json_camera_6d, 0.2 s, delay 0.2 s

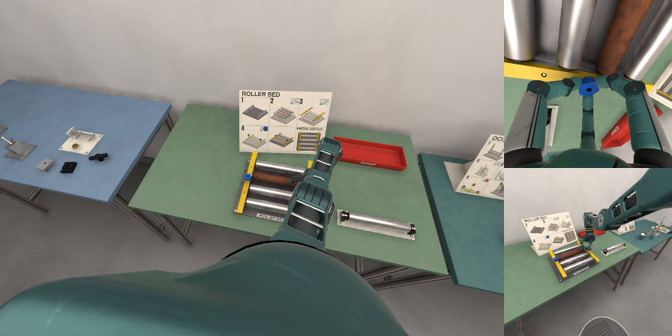R 242 84 881, 9 38 92, 42 -85 31, 24, tips 0 -19 150, 19 11 151, -18 10 151. Base. Camera 861, 0 -56 -83
{"arm": {"position": [0.242, 0.084, 0.881], "rotation": [-0.902, -0.361, 0.235, 0.422, -0.851, 0.313], "gripper": 0.024, "thumb": [0.000, -0.019, 0.150], "index": [0.019, 0.011, 0.151], "middle": [-0.018, 0.010, 0.151]}, "base": [0.000, 0.000, 0.000]}

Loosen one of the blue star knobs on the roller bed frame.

{"arm": {"position": [0.243, 0.083, 0.881], "rotation": [-0.869, 0.413, -0.272, -0.484, -0.823, 0.297], "gripper": 0.022, "thumb": [0.000, 0.011, 0.131], "index": [-0.020, -0.012, 0.118], "middle": [0.020, -0.012, 0.119]}, "base": [0.000, 0.000, 0.000]}
